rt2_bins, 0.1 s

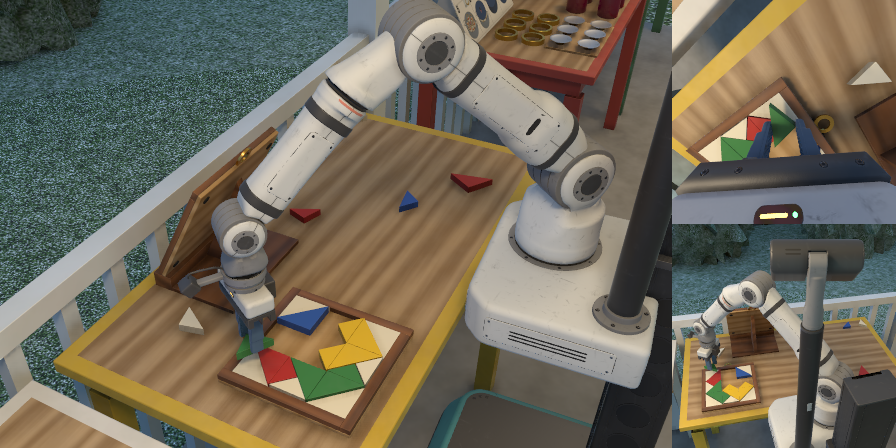R 466 404 75, 0 0 -100, 82 -57 0, 33. Base. Camera -35 1140 960, 34 -73 -60, -91 -42 -1

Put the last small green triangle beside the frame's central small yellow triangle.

0 124 126 127 128 128 114 188 128 128 128
